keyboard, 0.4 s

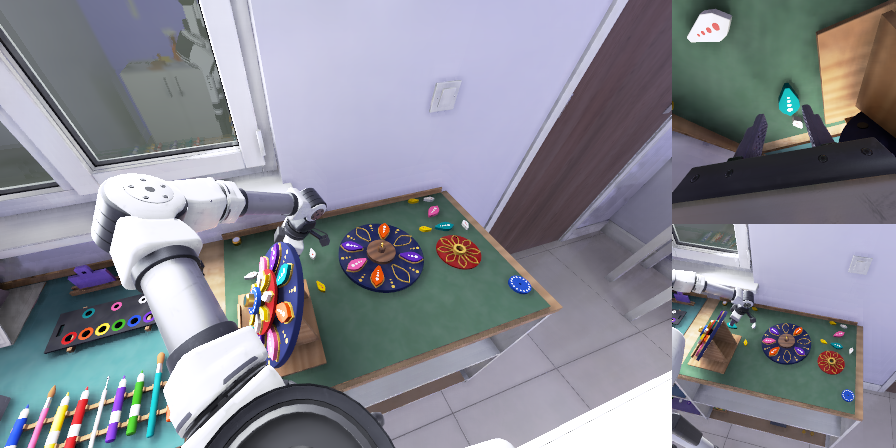R -165 625 479, -45 89 -7, 15 0 -99, 50. Base. Camera 1438, 0 71 71, 100 0 0

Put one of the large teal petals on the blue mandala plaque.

> a1 f2
